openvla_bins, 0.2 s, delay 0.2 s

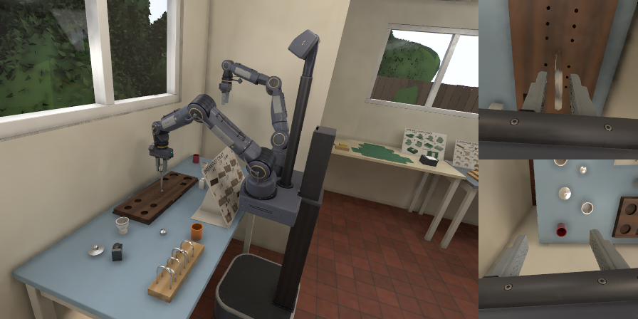R -93 -375 1594, -12 92 37, -21 34 -92, 77. L -404 51 1269, -11 92 38, -95 -21 24, 27. Base. Camera 721, 11 -92 -37

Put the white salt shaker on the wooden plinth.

128 128 128 128 128 128 179 129 112 120 128 128 128 81 128 128 128
